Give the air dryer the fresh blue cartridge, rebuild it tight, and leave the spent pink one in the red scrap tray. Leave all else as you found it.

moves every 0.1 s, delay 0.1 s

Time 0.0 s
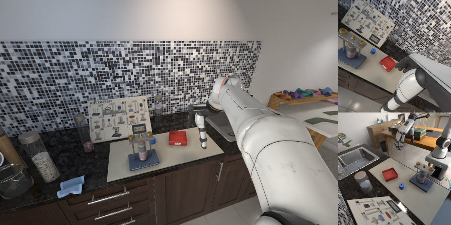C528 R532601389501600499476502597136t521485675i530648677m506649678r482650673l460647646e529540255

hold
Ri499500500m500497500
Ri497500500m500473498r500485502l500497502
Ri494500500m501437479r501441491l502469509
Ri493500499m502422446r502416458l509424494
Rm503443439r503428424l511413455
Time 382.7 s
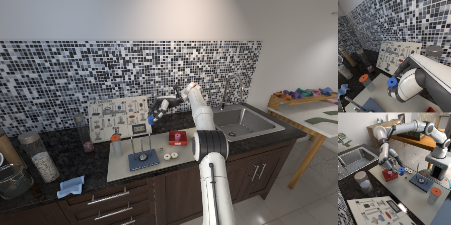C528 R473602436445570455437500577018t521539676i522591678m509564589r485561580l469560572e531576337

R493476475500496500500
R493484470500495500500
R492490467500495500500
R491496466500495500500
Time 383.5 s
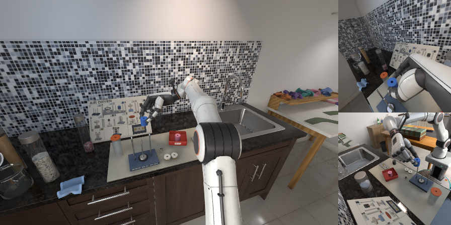C528 R466593412450570449428500570018t521539676i522591678m509564589r485561580l469560572e529558319

R492507471499495499500
R495517481
R498523491500498500500
R500522497
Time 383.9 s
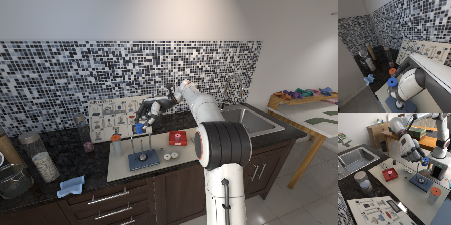C528 R463598400454570446425500566018t521539676i522591678m509564589r485561580l469560572e528552311

R501516499
R501510499
R501505498
hold
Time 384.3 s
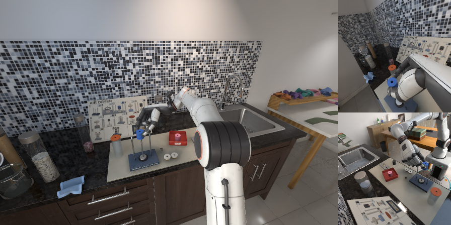C528 R463605399454570446424500565018t521539676i522591678m509564589r485561580l469560572e528552311

hold
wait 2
R501500499
R503501499
R503501499
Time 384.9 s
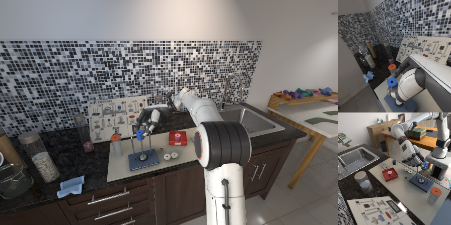C528 R463605399454570446424500565018t521539676i522591678m509564589r485561580l469560572e528552311

R501501499
R500501499
R500501499
R501501499
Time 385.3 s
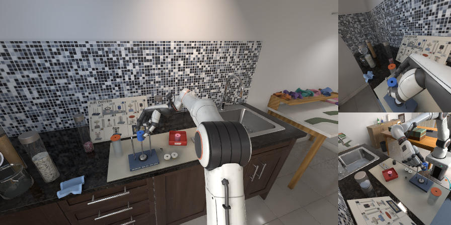C528 R463606399454570446424500565018t521539676i522591678m509564589r485561580l469560572e528552311

R501502499
hold
R500501500
R501501499
